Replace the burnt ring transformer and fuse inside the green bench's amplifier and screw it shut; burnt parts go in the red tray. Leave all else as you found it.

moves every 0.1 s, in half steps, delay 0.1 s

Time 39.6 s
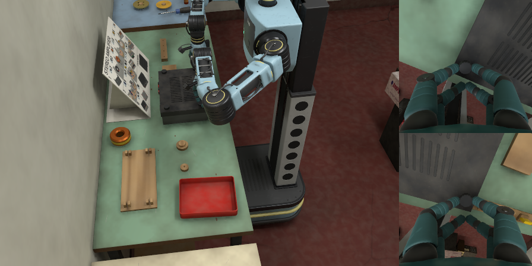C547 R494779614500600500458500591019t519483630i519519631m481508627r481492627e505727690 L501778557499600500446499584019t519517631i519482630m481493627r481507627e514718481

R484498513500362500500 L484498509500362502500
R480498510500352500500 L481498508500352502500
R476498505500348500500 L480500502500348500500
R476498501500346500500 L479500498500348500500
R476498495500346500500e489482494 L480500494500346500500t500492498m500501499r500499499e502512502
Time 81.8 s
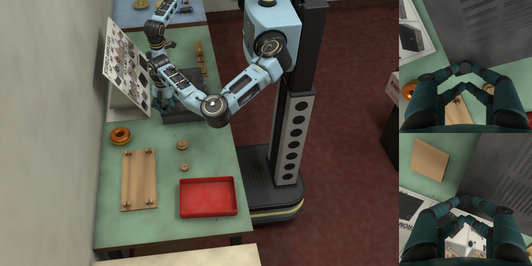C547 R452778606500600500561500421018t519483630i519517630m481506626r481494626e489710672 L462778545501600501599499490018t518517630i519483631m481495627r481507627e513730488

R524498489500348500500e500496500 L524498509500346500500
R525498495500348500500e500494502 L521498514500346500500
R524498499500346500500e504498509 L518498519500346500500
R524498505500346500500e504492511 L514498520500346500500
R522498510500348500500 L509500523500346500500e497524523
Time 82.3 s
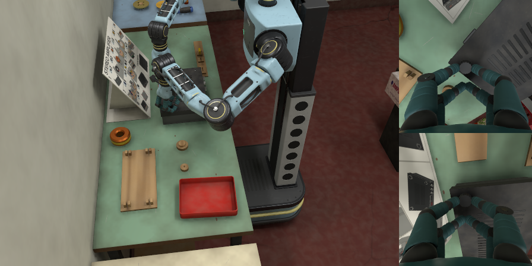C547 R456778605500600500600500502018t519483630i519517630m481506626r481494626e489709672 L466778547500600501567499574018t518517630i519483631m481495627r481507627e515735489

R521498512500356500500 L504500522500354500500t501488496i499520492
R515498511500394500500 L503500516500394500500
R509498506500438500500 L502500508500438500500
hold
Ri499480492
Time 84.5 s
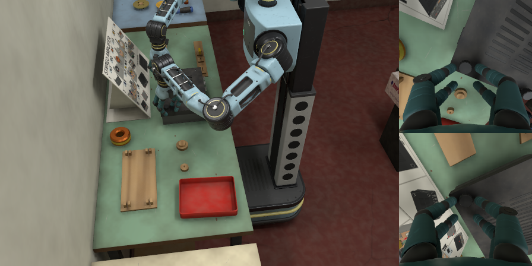C547 R454778605500600500592500460030t519477631i519523631m481522631r481478631e488709672 L465779545501600501591499541031t519524631i519476631m481477631r481523631e514733488

R486500519500662500500m500501500e504502507 L476496501500660500500
R492500522500662500500 L477498507500660500500
R497500525500662500500 L480498510500660500500e480474512
R503498524500662500500 L483498516500660500500e479476517
R507498525500662500500 L486498519500660500500e481478516
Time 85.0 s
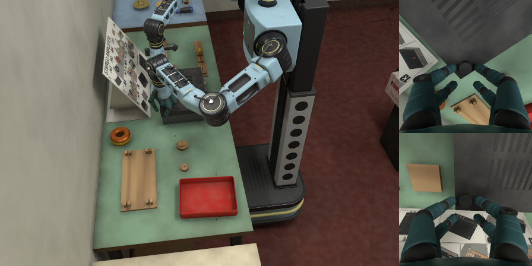C547 R452778609500600500505500400031t519476631i519524631m481523631r481477631e489710673 L459778545501600500579499438031t519524631i519476631m481477631r481523631e511728489

R511498524500662500500 L490498522500660500500e481482518
R515498522500662500500 L495498524500660500500e483484518
R520498518500662500500 L501498524500660500500e487486515
R525500513500662500500 L507500525500660500500e488486513
R528500509500662500500 L515500523500658500500e491488508
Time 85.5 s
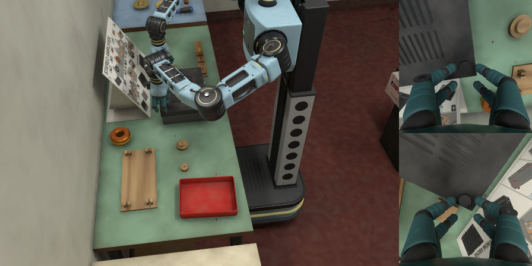C547 R453778612500600500419499442031t519476631i519524631m481523631r481477631e491710678 L457778549501600499492499400031t519524631i519476631m481477631r481523631e508724492

R529500502500662500500 L519500521500658500500e495488503
R528498496500662500500 L522498516500658500500e496488501
R525498491500662500500 L525498511500660500500e499488496
R521498483500662500500 L526498505502660500500e502488491
R518500480498662500500 L529498500502660500500e505490487
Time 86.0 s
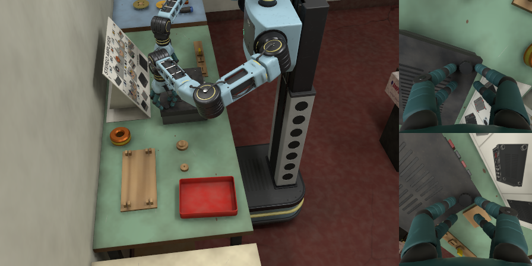C547 R458778612500600500417499556031t519476631i519524631m481523631r481477631e493711680 L460778554499600499404499471031t519524631i519476631m481477631r481523631e507722493

R515500474498662500500 L527498494500660500500e507490484
R511500475500654500500 L525498491500652500500e507488484
R506500480500614500500 L519498492500610500500
L511498496500564500500
hold
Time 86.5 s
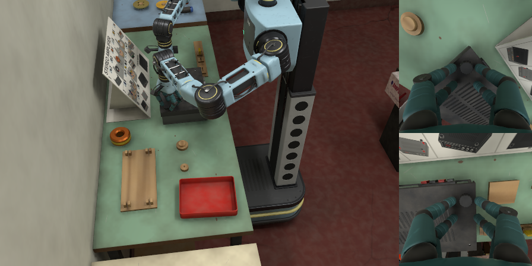C547 R459778609500600500501500600031t519476631i519524631m481523631r481477631e492712678 L465778554499600500422499563031t519524631i519476631m481477631r481523631e508720490

L502500500
hold
hold
Rt500504500i500495500m500495500r500505500 L502500500500498500500t500496500i500504500m500504500r500495500
R502498502500498500500
L502498500500496500500m500504500
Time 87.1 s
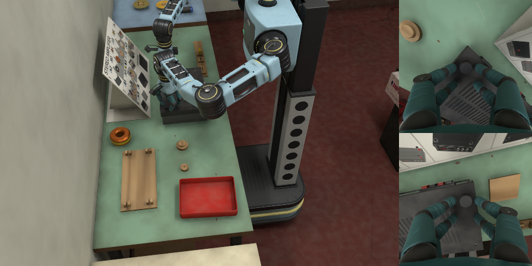C547 R459779608500600500508500600030t519477631i519523631m481523631r481477631e492713677 L465778554499600500426499568030t519523631i519477631m481477631r481523631e508719490

R502498502500496500500t500504500i500495500m500496500r500504500 L502498502500496500500t500496500i500504500m500504500r500496500
R502498502500496500500m500497500 L500498502500496500500t500501500i500504500m500504500r500497500
R502498500500494500500t500501500i500497499m500497499r500503499 L500498502500496500500t500499499i500503499m500503499r500497499
R502498502500492500500t500503499i500492497m500493498r500507498 L500498500500492500500t500496499i500507498m500507498r500493498
R502498502500486500500t500507497i500487495m500489496r500511496 L500498502500484500500t500492498i500511496m500510496r500489496
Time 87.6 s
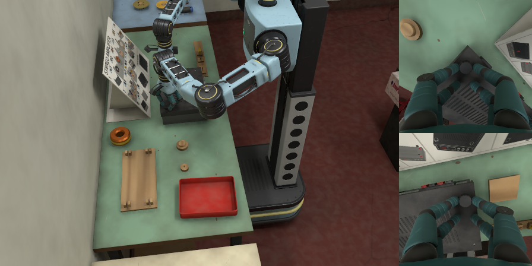C547 R459778609500600500505500600021t519481631i519519631m481517631r481483631e492713678 L465778554499600500425499566022t519520631i519482631m481483631r481517631e508719490

R503498504500470500500 L498498502500470500500t500494499i500509497m500507498r500492497
R501498506500450500500t500508497i500486495m500492497r500508497 L495498505500450500500t500493498i500511496m500506498r500493497
R500496512500416500500t500508498 L491498506500416500500r500496499
R496496519500384500500 L485498505500384500500t500493498i500512496m500503499
R492496520500360500500e504488509 L480498504500362500500t500492498i500513496m500503499r500497500
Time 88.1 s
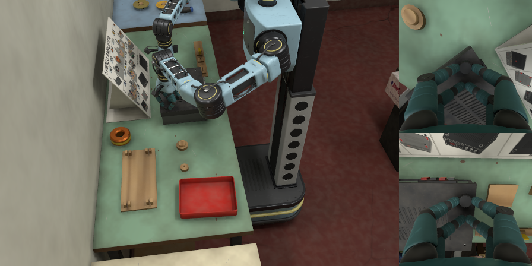C547 R459778609500600500481500598019t519482630i519518631m481507627r481493627e492713678 L464778554499600500411499545019t519518630i519483630m481492628r481507627e508720491

R488496519500348500500 L478498500500352500500r500497499e495510513
R485498515500344500500 L478498494498348500500m500503499e494504511
R482498512500344500500 L480500490498348500500
R479498506498344500500 L483500485498346500500
R478498500498344500500 L488500480500346502500
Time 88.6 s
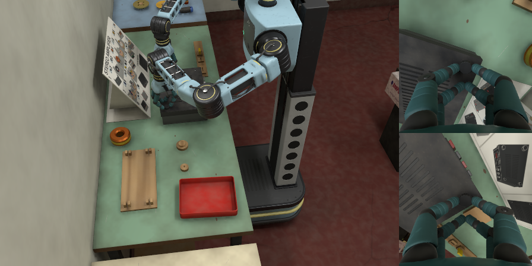C547 R457778612500600500407500537019t519483631i519518631m481507627r481493627e493711680 L459778554500600499413500451019t518518631i519483631m481492628r481506628e507722493

R479498496500344500500e491498484 L491500477500346502500
R480498490500342502500e488492480 L495500475500346500500
R483498485500342502500 L501500475500346500500
R486498480500342502500 L507500474500346500500
R490498480500344500500 L512498477500348500500e514514487
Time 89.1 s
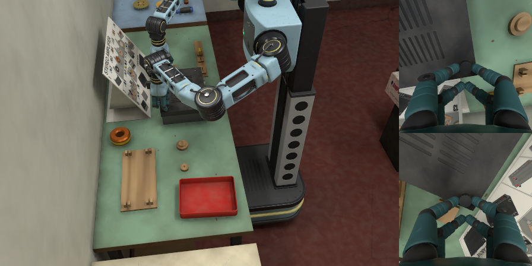C547 R453778612500600500423500436019t519483631i519518631m481507627r481493627e491710677 L457778549501600499500499400019t518518631i519483631m481492628r481506628e508725492

R495496476500344500500 L516498478500348500500e514512487
R501498475500344500500 L521500481500346500500e514512487
R505498474500344500500 L523500485500346500500e516514487
R512498477500344500500 L524500489500346500500
R516498478500344500500 L525500495500346500500t500494498i500512496m500502499r500499499
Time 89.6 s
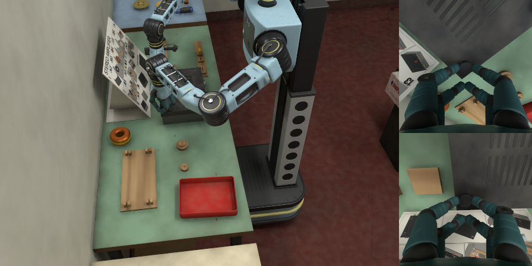C547 R452778608500600500519500402019t519482631i519517631m481507627r481493627e489710673 L460778545501600500587499450019t518517631i519482631m481492628r481506628e511728489

R521498481500344500500e496498491 L527500501500346500500
R523498485500342500500e496496493 L528500507500346498500
R525498491500342500500e500494500 L527500511500346500500
R527498494500344500500e500494502 L524500516500346500500t500493497i499513495m500503499r500498499
R527498501500344500500e504496509 L520498518500346500500
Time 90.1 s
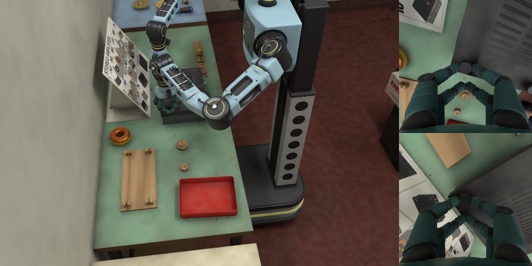C547 R454778605500600500591500459019t519482631i519517631m481507627r481493627e488709672 L464778545500600501591499541019t518517631i519482631m481492628r481506627e514732488

R526498507500344500500e504498509 L517498521500346500500
R525498511500344500500e508498517 L509498523500348500500
R521498514500352500500e508494517 L507498523500354500500
R515498511500392500500 L504498518500394500500
R507498507500436500500 L502498510500438500500
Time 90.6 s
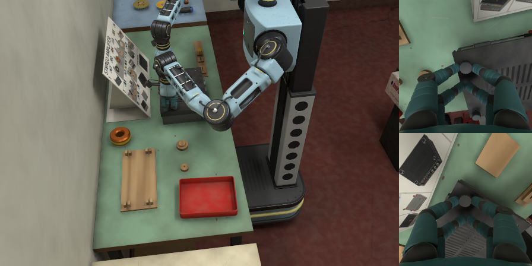C547 R458778606500600500573500568019t519482631i519517631m481507627r481493627e490708674 L467778550499600501500499600019t518518630i519483631m481493628r481506627e515738492

hold
hold
hold
hold
R502498500500502500500t500506498i500490497m500498499r500502499 Lt500494498i499510496m500502499
R502500500500504500500t500502499i500497499m500499500r500501500 L504500499500502500500t500498500i500503499m500501500r500499500
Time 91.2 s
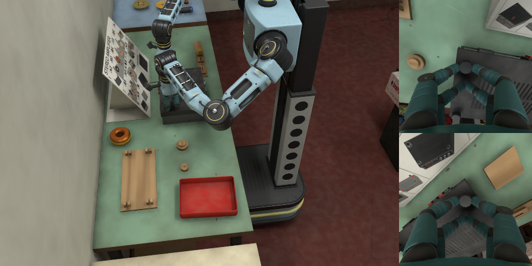C547 R459778607500600500551500586019t519482631i519517631m481507627r481493627e490708675 L467778551499600501473499596019t518518630i519483631m481493628r481506627e515739493

R502500500500506500500t500499500i500501500m500501500r500499500 L502500500500506500500t500501500i500499500m500499500r500501500
R500500498500516500500t500497500i500503500m500503500r500497500 L502500498500516500500t500503500i500497500m500497500r500503500
R494500493500556500500t500495500i500505500m500505500r500495500 L502500491500556500500t500505500i500495500m500495500r500505500
R490500490500602500500t500494500i500506500m500511502r500489502 L503500483500600500500
R485500487500638500500t500497500i500503500m500512503r500488503e492506483 L500500478500636500500t500501500m500492501r500509501
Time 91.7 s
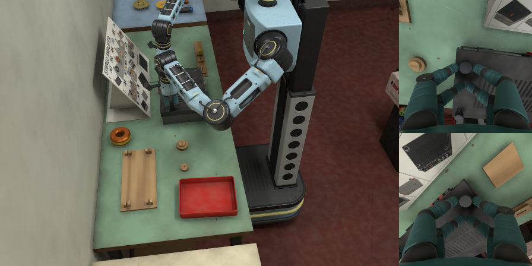C547 R458778607500600500560500580025t519479631i519520631m481509627r481491627e490708675 L467778551499600501483499599025t518521630i519480631m481490628r481509627e515739493

R482498489500654500500m500511503r500489503e492502483 L495500476500652500500t500500501m500491502r500510502
R478498494500660500500e492502483 L489498478500656500500m500491502r500510502
R477498499500662500500m500504501r500496501e496504489 L484498481500658500500t500501500i500499500m500493502r500507502
R476500505500662500500e496504491 L481498486500660500500r500505502
R478500511500662500500e500504498 L478498490500660500500m500497501
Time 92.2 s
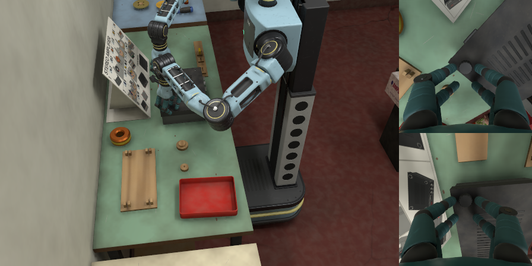C547 R455778605500600500600500493031t519476631i519524631m481522631r481478631e489709672 L466778546500600501572499569029t518523631i519477631m481480630r481520630e514734489

R481500516500662502500r500499500e500506500 L476498495500660500500
R484498520500662502500m500501500e504504507 L477498499500660500500
R490498522500662500500e504500509 L479498506500660500500
R497498525500662500500 L480498510500660500500
R501498526500662500500 L485498515500660500500
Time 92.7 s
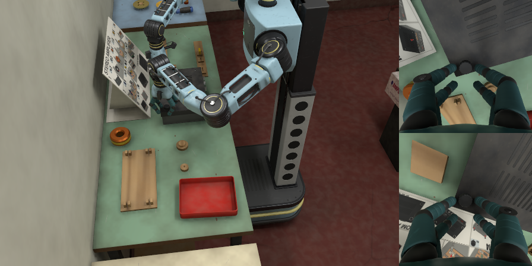C547 R452778607500600500538500407031t519476631i519524631m481523631r481477631e489710672 L461778545501600500594499467031t518523631i519476631m481477631r481523631e512729489

R507498525500662500500 L486498519500660500500
R511498524500662500500e510504520 L492498522500660500500e481480518
R517500521500662500500e510502518 L497498525500658500500e483478516
R520500516500662500500e510498518 L503498524500658500500
R525500511500662500500 L507498523500660500500
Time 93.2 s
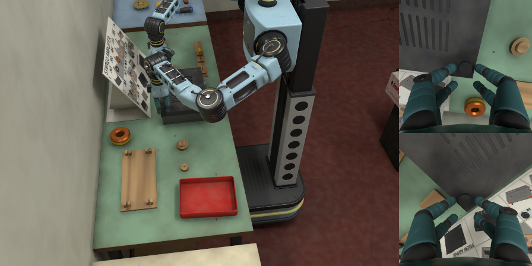C547 R452778611500600500443500418031t519476631i519524631m481524631r481477631e491710677 L457778548501600499525499403031t518523631i519476631m481477631r481523631e508725492

R528498507500662500500 L513498522500660500500
R529498502500662500500 L517500521500660500500
R528500496500662500500e503506504 L522498516502660500500
R525500491500664500500e500504500 L525498511502660500500
R523500485500664500500e497502495 L526498505500660500500
